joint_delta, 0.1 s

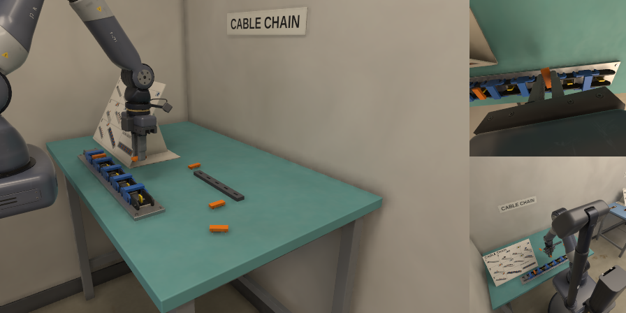R joints -7 40 108 0 36 -3, 403 45 89, -7 -1 -100, 19 -98 0, 15. Torso joints 538. Base. Camera 74 -864 414, 56 76 -33, 81 -59 1

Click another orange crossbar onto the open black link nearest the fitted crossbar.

R424492521525490595485 B500500500
